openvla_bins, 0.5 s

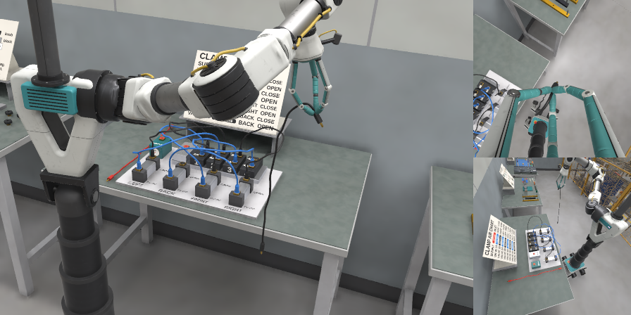R 206 -125 1223, 21 85 48, -30 53 -79, 3, tips 0 -7 200, 5 3 199, -8 6 200. Base. Camera 1803, 5 -87 -48

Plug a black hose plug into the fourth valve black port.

128 128 128 128 128 128 1 128 128 128 128 128 128 128 128 128 128 128 128
